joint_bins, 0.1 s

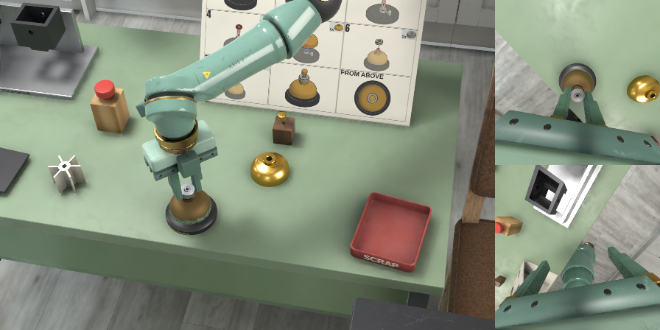R joints 108 25 -114 97 -104 84 -136, 469 -105 254, 0 0 -100, 0 -100 0, 110. L joints 51 34 -34 48 78 -102 115, 544 438 75, 0 0 -100, -100 7 0, 25. Torso joints 379. Base. Camera 852 1260 1114, -30 -58 -75, -85 52 -6

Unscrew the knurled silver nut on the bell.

128 128 128 128 128 128 128 255 127 127 131 129 126 127 165 0 128 128 128 128
